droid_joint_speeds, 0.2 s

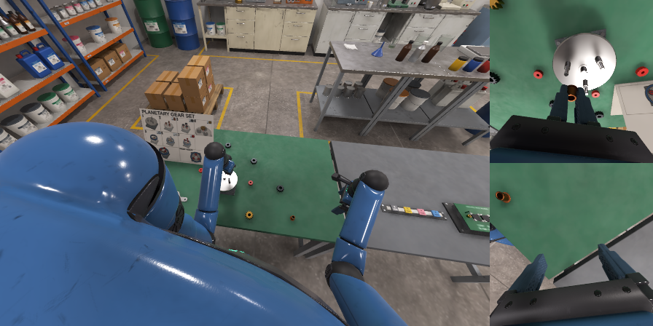R joints -4 21 94 3 -112 97, 561 -170 120, 6 6 -100, 100 -2 6, 94. L joints 23 -1 125 6 -109 -19, 427 343 132, 27 1 -96, -3 100 0, 17. Torso joints 722. Base. Camera 93 39 818, 50 31 -81, 53 -85 0

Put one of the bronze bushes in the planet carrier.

[0.00, 0.00, 0.00, 0.00, 0.00, 0.00, 0.00, 0.18, 0.17, -0.23, -0.06, 0.14, 0.37, 0.86, 0.000, 0.000, 0.000, 0.00]
